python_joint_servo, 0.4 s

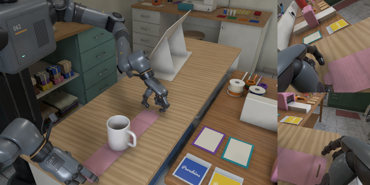R joints -8 58 4 102 -116 50 -145, 528 -339 19, 12 45 -88, 93 -37 -6, 54, tips 17 -1 124, 28 94 125, 6 44 75, -13 40 66. L joints 58 48 -73 98 41 -52 74, 638 52 13, -5 -20 -98, -100 9 3, 30, tips 17 -14 111, 27 -77 110, 6 -43 75, -13 -40 67. Torso joints 656. Camera 855 -725 616, -29 79 -54, 94 35 0
right.servo_j([-0.143, 1.011, 0.077, 1.780, -2.024, 0.881, -2.530])
right.gripper.move(0.054)
right.move_thumb(0.017, -0.001, 0.124)
right.move_index(0.028, 0.094, 0.125)
right.move_middle(0.006, 0.044, 0.075)
right.move_ring(-0.013, 0.040, 0.066)
left.servo_j([1.008, 0.833, -1.281, 1.711, 0.708, -0.908, 1.296])
left.gripper.move(0.030)
left.move_thumb(0.017, -0.014, 0.111)
left.move_index(0.027, -0.077, 0.110)
left.move_middle(0.006, -0.043, 0.075)
left.move_ring(-0.013, -0.040, 0.067)
torso.move(0.656)

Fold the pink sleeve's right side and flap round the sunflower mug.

right.servo_j([-0.134, 0.993, 0.057, 1.755, -2.035, 0.865, -2.545])
right.move_ring(-0.013, 0.040, 0.067)
left.servo_j([0.986, 0.805, -1.292, 1.668, 0.680, -0.880, 1.296])
left.gripper.move(0.022)
left.move_thumb(0.018, -0.023, 0.109)
left.move_index(0.026, -0.068, 0.106)
left.move_middle(0.006, -0.044, 0.073)
left.move_ring(-0.013, -0.040, 0.064)
